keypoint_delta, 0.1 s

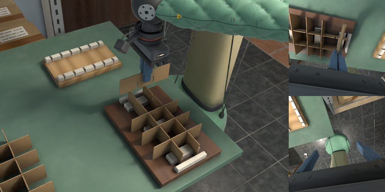R -120 457 1148, 0 100 0, -50 0 87, 110. L 35 557 648, 0 100 0, -51 0 86, 1. Camera 696, 4 70 72, 100 -6 0

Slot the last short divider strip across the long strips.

R500500500500500500500500500 L503510494502500496499501505
